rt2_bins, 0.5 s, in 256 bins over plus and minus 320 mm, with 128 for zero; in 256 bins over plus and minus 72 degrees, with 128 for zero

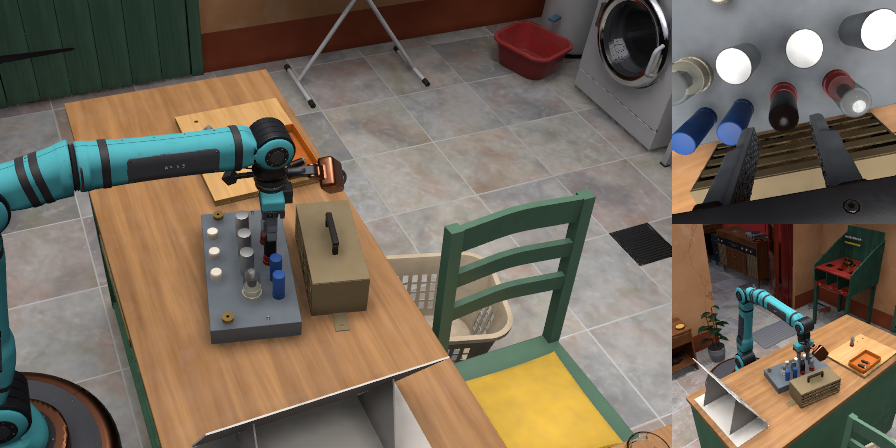R 678 -180 151, 0 0 -100, 45 89 0, 43. Base. Camera -6 -1228 1312, 47 57 -67, 80 -60 5

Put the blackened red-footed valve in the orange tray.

0 128 128 113 128 128 128 156 128 128 128
